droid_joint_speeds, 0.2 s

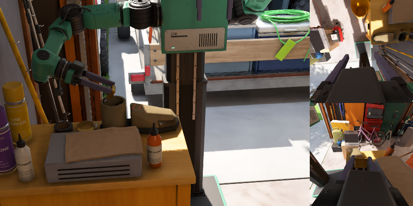R joints 86 96 -108 82 -17 85 69, 389 -324 1081, 19 91 -36, 98 -21 0, 40. L joints 132 15 -80 78 129 -115 76, 390 8 1303, 0 0 -100, 0 -100 0, 80. Torso joints 804. Camera 1693 -286 1695, -88 7 -46, 9 100 -2

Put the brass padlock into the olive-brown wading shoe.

[-0.17, -0.09, -0.15, -0.07, 0.12, -0.10, -0.30, 0.99, 0.00, 0.01, 0.00, 0.01, 0.00, 0.00, 0.00, 0.00, 0.000]
